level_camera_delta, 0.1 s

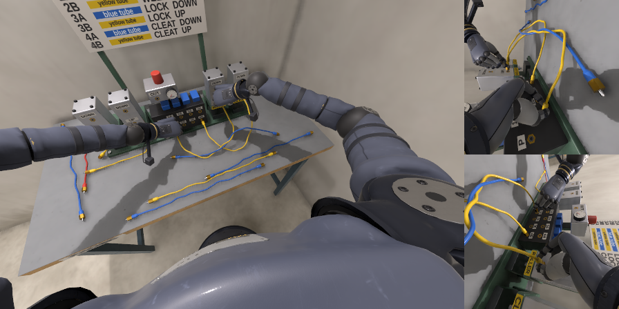R -48 463 549, -15 75 64, -97 0 -23, 0, tips 12 37 123, 18 58 125, 6 45 63, -10 42 56, -22 42 51. L -256 545 459, -18 75 64, -96 0 -27, 1, tips 16 -35 124, 16 -58 125, 7 -45 62, -10 -43 56, -22 -42 51. Base. Camera 602, 0 85 53, 100 0 0

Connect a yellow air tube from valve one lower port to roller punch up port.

R499499502t506519493i502481492m500500500r500500500l500500500 L499500502500500500499t499488496i502514495m500501500r500500500l500500500 B500500500
